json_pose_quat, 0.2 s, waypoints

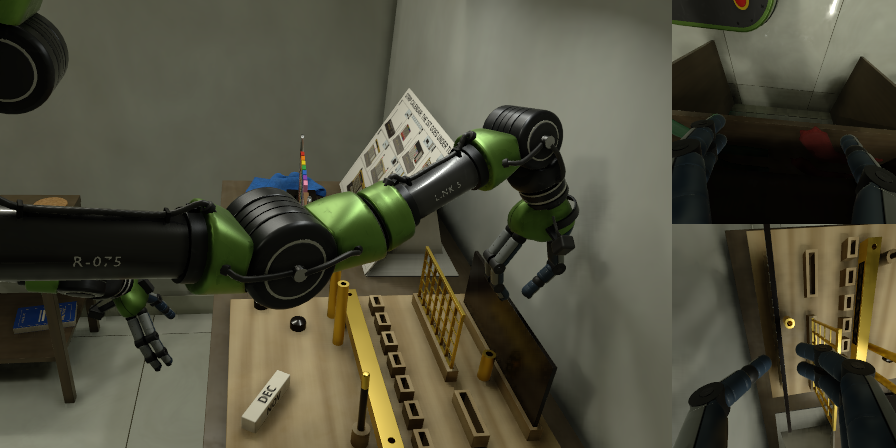R 774 38 966, -10 0 -99, -99 0 10, 26, tips 0 -22 145, 12 21 147, -12 21 147. L 232 296 682, 48 0 -88, 0 100 -1, 126, tips 0 72 146, 12 -71 147, -12 -71 147. Base. Camera 385 -598 1423, 16 86 -48, 99 -14 7
{"right": {"position": [0.774, 0.038, 0.966], "rotation": [0.039, 0.706, -0.706, -0.035], "gripper": 0.026, "thumb": [0.000, -0.022, 0.145], "index": [0.012, 0.021, 0.147], "middle": [-0.012, 0.021, 0.147]}, "left": {"position": [0.232, 0.296, 0.682], "rotation": [0.247, -0.003, 0.969, -0.002], "gripper": 0.126, "thumb": [0.000, 0.072, 0.146], "index": [0.012, -0.071, 0.147], "middle": [-0.012, -0.071, 0.147]}, "base": [0.000, 0.000, 0.000]}

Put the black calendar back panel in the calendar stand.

{"right": {"position": [0.773, 0.043, 0.941], "rotation": [0.034, 0.706, -0.707, -0.034], "gripper": 0.027}, "left": {"position": [0.232, 0.296, 0.681], "rotation": [0.245, -0.002, 0.970, -0.001], "gripper": 0.125, "thumb": [0.000, 0.072, 0.145], "index": [0.012, -0.070, 0.147]}}
